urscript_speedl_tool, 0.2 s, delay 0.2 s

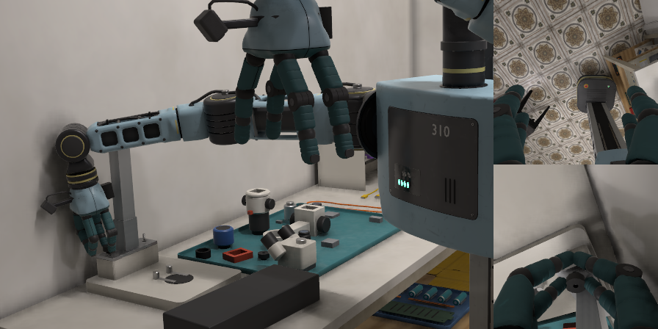R -320 479 1548, 12 99 7, -51 0 86, 0, tips 18 -8 127, 19 4 126, -19 17 131, -19 -18 131. L 35 137 771, 0 100 0, -47 0 88, 112, tips 19 66 131, 19 -66 131, -19 -66 131, -19 66 131. Base. Camera 567, -1 20 98, 100 5 0

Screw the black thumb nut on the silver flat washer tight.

speedl(in_tool([-0.001, -0.011, 0.005, -0.10, 0.02, -0.47]), a=5) # right
rq_move(236) # right
set_thumb([0.000, -0.061, 0.018]) # right
set_index([0.000, 0.080, 0.030]) # right
set_middle([0.000, 0.085, 0.032]) # right
set_ring([0.000, -0.083, 0.032]) # right
speedl(in_tool([0.000, 0.000, 0.000, 0.00, 0.00, 0.00]), a=5) # left
rq_move(0) # left
set_thumb([0.000, 0.000, 0.000]) # left
set_index([0.000, 0.000, 0.000]) # left
set_middle([0.000, 0.000, 0.000]) # left
set_ring([0.000, 0.000, 0.000]) # left
set_base([0.000, 0.000, 0.00])
